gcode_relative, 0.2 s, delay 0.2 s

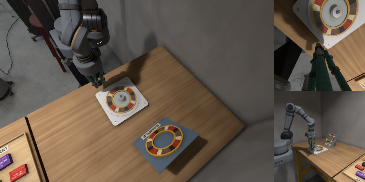R 386 -23 76, -1 3 -100, 100 4 0, 29. Base. Camera 786 -79 681, -37 28 -89, 57 82 2

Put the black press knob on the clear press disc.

G91 G1 X36.7 Y16.6 Z3.3 A2.3 B-0.5 C11.7 S19.2
